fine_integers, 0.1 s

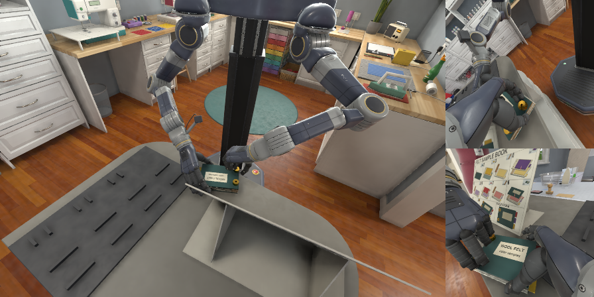R 431 -70 25, 0 70 -72, 100 7 7, 96, tips 13 -15 121, 21 116 118, 2 93 125, -12 117 116, -28 114 95. L 394 22 42, 0 1 -100, 42 91 1, 34, tips 16 -22 124, 23 -71 125, 7 -71 125, -10 -40 64, -21 -39 58. Base. Camera 883 -4 597, -73 -5 -69, -14 99 7
43100,-6981,2472,-16947,-18635,-7566,9600,1251,-1475,12081,2092,11583,11818,196,9295,12482,-1238,11668,11579,-2825,11378,9536,39421,2198,4240,-6793,-30657,-93,3360,1554,-2240,12409,2339,-7101,12541,651,-7100,12503,-996,-4021,6422,-2136,-3893,5814,0,0,0

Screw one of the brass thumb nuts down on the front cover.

43118,-6948,2454,-16956,-18647,-7589,9600,1195,-1266,12137,2090,11612,11894,248,9079,12496,-1230,11660,11584,-2823,11382,9558,39367,2258,4294,-682,-31373,-87,3361,1479,-2259,12408,2338,-7121,12545,653,-7114,12507,-1002,-3979,6551,-2158,-3929,5941,4,-21,-2
